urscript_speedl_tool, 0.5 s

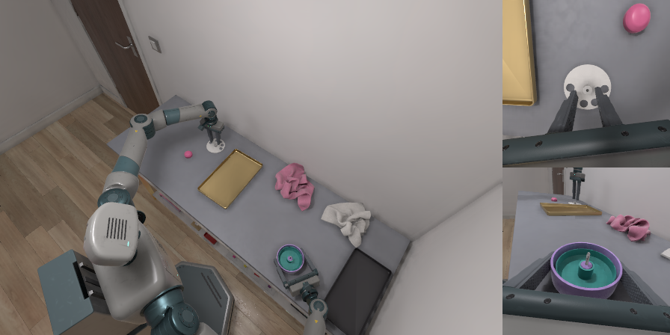R 157 1255 349, -33 31 89, 94 0 35, 123. L -234 1235 1029, 0 100 0, -91 0 41, 37. Base. Camera 1283, -1 83 56, 100 1 0

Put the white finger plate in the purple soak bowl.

speedl(in_tool([0.000, 0.000, 0.000, 0.00, 0.00, 0.00]), a=5) # right
rq_move(32) # right
speedl(in_tool([0.002, 0.004, 0.056, 0.00, 0.01, 0.00]), a=5) # left
rq_move(186) # left
set_base([0.000, 0.000, 0.000])
